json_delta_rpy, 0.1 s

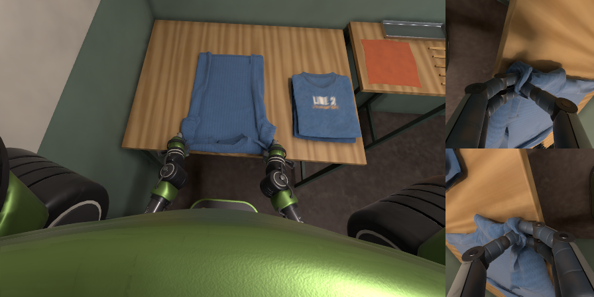R 388 -172 29, 51 0 -86, -83 25 -49, 0, tips 0 -7 142, 12 7 144, -12 8 144. L 392 190 31, 51 0 -86, 83 23 50, 0, tips 0 8 142, 12 -7 144, -12 -6 144. Base. Camera 84 4 834, 35 3 -94, 7 -100 0

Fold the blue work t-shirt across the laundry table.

{"right": {"position": {"x": 6.8, "y": 0.0, "z": -1.1}, "rotation": {"roll": -0.4, "pitch": 0.0, "yaw": 0.5}}, "left": {"position": {"x": 6.9, "y": 0.5, "z": -0.7}, "rotation": {"roll": 0.3, "pitch": 0.0, "yaw": -0.4}}}
